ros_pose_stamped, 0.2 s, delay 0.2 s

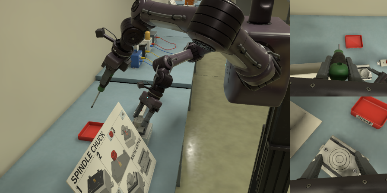R 482 0 102, 43 36 -83, 64 -77 0, 70. L 557 184 372, 50 -14 -85, -15 -99 7, 31. Base. Camera 240 1004 741, 19 -87 -45, -98 -21 0
right_pose: {position: {x: 0.4820, y: 0.0004, z: 0.1020}, orientation: {x: -0.899, y: -0.326, z: -0.276, w: 0.100}}
right_gripper: {position: 0.0701}
left_pose: {position: {x: 0.5570, y: 0.1843, z: 0.3717}, orientation: {x: 0.960, y: -0.061, z: 0.266, w: 0.055}}
left_gripper: {position: 0.0313}
base: {forward: 0.0000, left: 0.0000, turn_left: 0.000}

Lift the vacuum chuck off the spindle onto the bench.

right_pose: {position: {x: 0.4829, y: 0.0014, z: 0.0955}, orientation: {x: -0.898, y: -0.326, z: -0.278, w: 0.102}}
left_pose: {position: {x: 0.5611, y: 0.1985, z: 0.3753}, orientation: {x: 0.951, y: -0.123, z: 0.282, w: 0.037}}
left_gripper: {position: 0.0000}
